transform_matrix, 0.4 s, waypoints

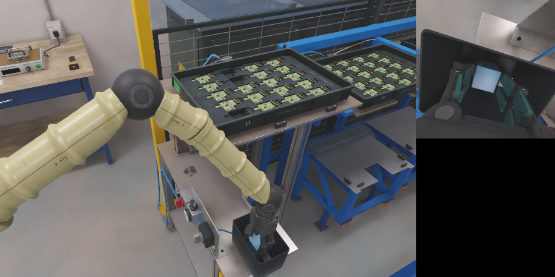R 558 -828 98, -1 0 -100, 70 71 -1, 59. Camera -2 -836 1007, 72 25 -64, 33 -94 0
matrix: -0.710 0.704 -0.012 0.558 0.704 0.710 -0.004 -0.828 0.005 -0.011 -1.000 0.098; gripper: 0.059

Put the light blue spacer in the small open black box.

matrix: -0.710 0.704 -0.012 0.559 0.704 0.710 -0.005 -0.827 0.005 -0.012 -1.000 0.182
